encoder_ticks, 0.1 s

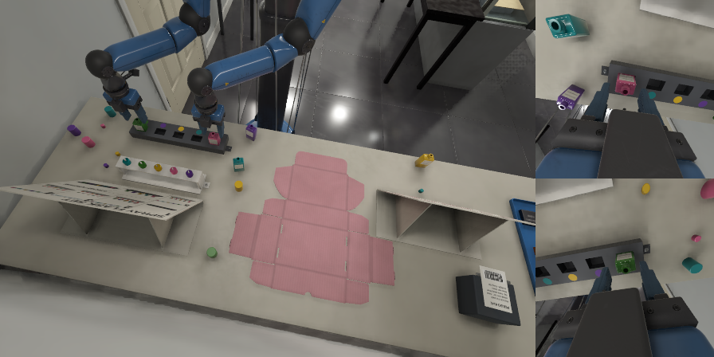R joints 36 4 91 0 -95 -37, 389 -443 97, 0 0 -100, 1 -100 0, 52. L joints -50 21 68 0 -89 51, 389 -155 98, 0 0 -100, 0 -100 0, 52. Torso joints 845. Base. Camera 892 94 827, -44 -3 -90, -18 98 6
2463,2096,3081,2048,966,1629,52,1475,2288,2822,2045,1034,2623,52,845,0,0,2048

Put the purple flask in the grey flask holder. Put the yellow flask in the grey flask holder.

2440,2076,3199,2048,868,1657,56,1490,2249,2976,2045,919,2608,56,845,0,0,2048
